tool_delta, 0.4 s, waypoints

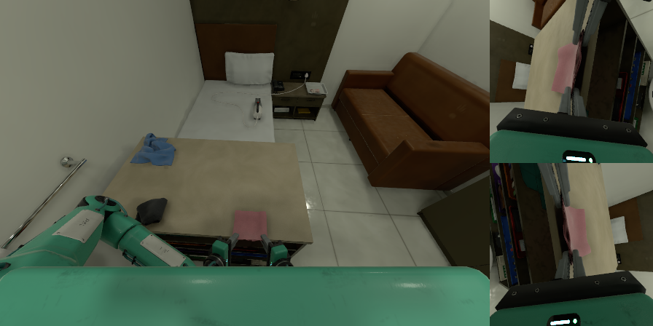R 73 672 178, -32 52 79, 4 -83 56, 7. L -37 670 183, 42 53 74, -4 83 -56, 4. Base. Head 0 50. Camera 1504, 0 77 64, 100 0 0

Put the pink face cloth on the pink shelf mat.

R505517490500500500501 L504484489500500500496 B500500500
